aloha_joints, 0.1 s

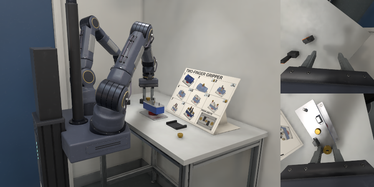R joints -43 55 -3 80 -15 59 -18, 436 118 943, 0 0 -100, -93 37 0, 32. L joints 16 18 -14 103 -17 50 8, 390 421 951, 0 0 -100, -46 89 0, 66. Torso joints 531. Base. Camera -314 -1079 1326, 49 84 -24, 87 -50 0
[0.288, 0.311, -0.241, 1.803, -0.299, 0.877, 0.137, 0.60, -0.752, 0.964, -0.049, 1.398, -0.263, 1.028, -0.314, 0.29, 0.531, 0.000, 0.000, 0.000]

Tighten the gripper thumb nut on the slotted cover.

[0.288, 0.311, -0.241, 1.802, -0.300, 0.877, 0.137, 0.60, -0.671, 0.962, 0.081, 1.401, -0.382, 1.049, -0.768, 0.29, 0.531, 0.000, 0.000, 0.000]
